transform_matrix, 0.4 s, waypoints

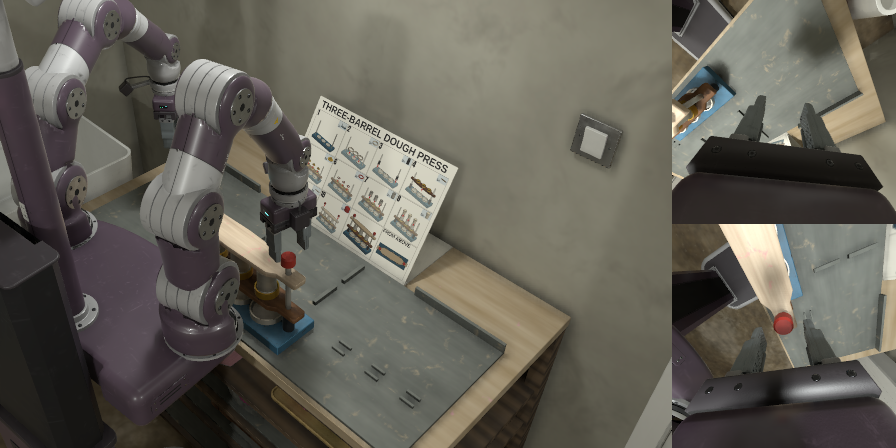R 321 -147 268, 0 0 -100, 97 -26 0, 53. L 456 330 241, -1 0 -100, 79 62 -1, 50. Base. Camera -467 -836 1226, 61 45 -65, 62 -78 4
right matrix: 0.259 0.966 0.002 0.321 0.966 -0.259 -0.002 -0.147 -0.001 0.003 -1.000 0.268; gripper: 0.053
left matrix: -0.616 0.787 -0.006 0.456 0.788 0.616 -0.003 0.330 0.002 -0.007 -1.000 0.241; gripper: 0.050
base: 0.000 0.000 0.000

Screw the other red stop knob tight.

right matrix: 0.246 0.969 -0.001 0.327 0.969 -0.246 -0.002 -0.208 -0.002 0.000 -1.000 0.287; gripper: 0.059
left matrix: -0.605 0.796 -0.005 0.456 0.796 0.605 -0.003 0.330 0.001 -0.006 -1.000 0.241
base: 0.001 -0.001 -0.001
